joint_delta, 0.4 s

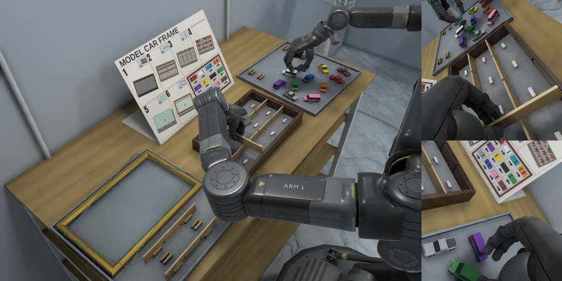R joints 69 85 -73 99 95 -47 -15, 461 -436 92, 0 0 -100, 90 43 0, 27, tips 15 26 125, 24 68 125, 6 68 125, -10 40 66, -22 39 59. L joints 80 18 -84 73 104 -60 -47, 502 -41 59, -2 -2 -100, 7 100 -2, 1, tips 15 -38 125, 24 -54 126, 6 -55 125, -10 -41 62, -21 -40 56. Torso joints 265. Base. Camera 129 701 868, 38 -60 -71, -85 -52 -1

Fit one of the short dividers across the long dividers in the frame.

R500500500500500500500499t500500500i500500501m500500500r500500499l500500499 L497507498515489513503499t501495499i500503499m500503499r500500500l501500499 B500500500
